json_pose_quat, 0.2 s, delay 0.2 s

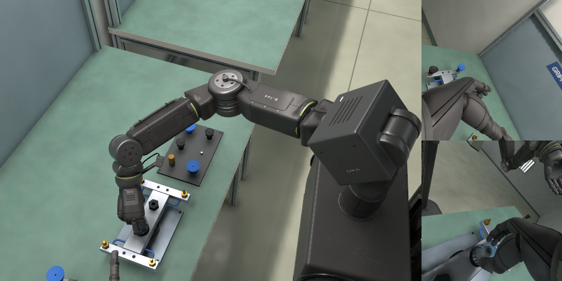R 508 -33 929, -1 0 -100, -34 94 1, 30, tips 13 17 105, 20 59 105, 5 60 106, -9 36 47, -18 35 43. L 501 180 1135, 63 -77 -6, -69 -60 41, 81, tips 13 10 103, 18 -89 104, 3 -89 105, -11 -90 102, -24 -88 86. Base. Camera 219 430 1942, 14 -59 -79, -97 -24 1
{"right": {"position": [0.508, -0.033, 0.929], "rotation": [0.004, 0.174, -0.985, -0.003], "gripper": 0.030, "thumb": [0.013, 0.017, 0.105], "index": [0.020, 0.059, 0.105], "middle": [0.005, 0.060, 0.106], "ring": [-0.009, 0.036, 0.047], "little": [-0.018, 0.035, 0.043]}, "left": {"position": [0.501, 0.180, 1.135], "rotation": [0.418, 0.708, -0.167, 0.545], "gripper": 0.081, "thumb": [0.013, 0.010, 0.103], "index": [0.018, -0.089, 0.104], "middle": [0.003, -0.089, 0.105], "ring": [-0.011, -0.090, 0.102], "little": [-0.024, -0.088, 0.086]}, "base": [0.000, 0.000, 0.000]}

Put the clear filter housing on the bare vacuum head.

{"right": {"position": [0.508, -0.033, 0.924], "rotation": [0.004, 0.173, -0.985, -0.003], "gripper": 0.015, "thumb": [0.014, 0.028, 0.102], "index": [0.019, 0.054, 0.104], "middle": [0.005, 0.053, 0.104]}, "left": {"rotation": [0.417, 0.708, -0.167, 0.545]}}
